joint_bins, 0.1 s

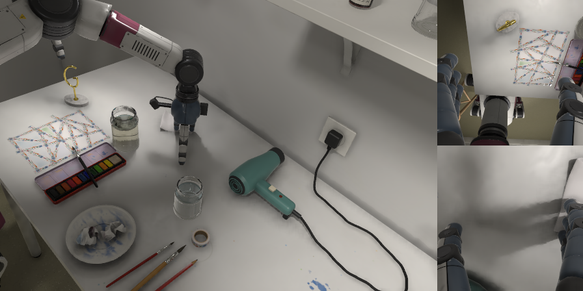R joints 133 -11 -52 68 -125 66 91, 709 -407 767, -7 -7 -100, 70 71 -9, 126, tips 0 -76 145, 23 76 146, 0 77 145, -23 75 146. L joints 147 7 84 94 120 86 -6, 526 -57 976, 0 0 -100, 0 -100 0, 126, tips 0 76 145, 23 -74 147, 0 -74 147, -23 -74 147. Torso joints 68. Camera 174 -947 1481, 58 45 -68, 69 -71 13

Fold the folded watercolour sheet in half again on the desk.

127 128 128 128 128 127 128 245 128 128 128 128 128 128 128 127 129 128 128 128 128 128 128 128 128 128 128 255 128 128 128 128 128 128 128 128 128 128 128 128 128
